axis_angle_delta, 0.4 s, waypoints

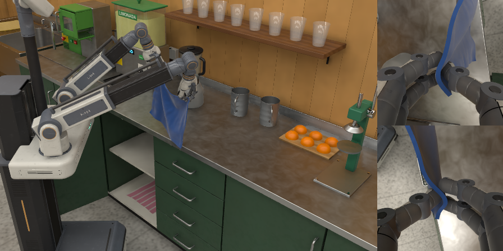R 669 23 1199, -3 36 -93, 79 59 20, 0, tips 0 -6 142, 12 7 144, -12 7 145. L 526 220 1265, 33 15 -93, -84 -41 -36, 0, tips 0 7 146, 12 -4 147, -12 -3 147. Camera 628 -1809 2073, 2 87 -49, 100 -2 1

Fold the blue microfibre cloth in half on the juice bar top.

right position: 0.3 -2.6 1.9; rotation: -0.87 -0.45 0.21 10.4; thumb: 0.0 1.4 -0.8; index: 0.0 -1.2 -0.6; middle: 0.0 -1.3 -0.6
left position: -1.7 -2.4 -1.7; rotation: -0.03 -0.15 0.99 10.2; thumb: 0.0 -2.3 -1.4; index: 0.0 2.0 -1.1; middle: 0.0 1.8 -1.0
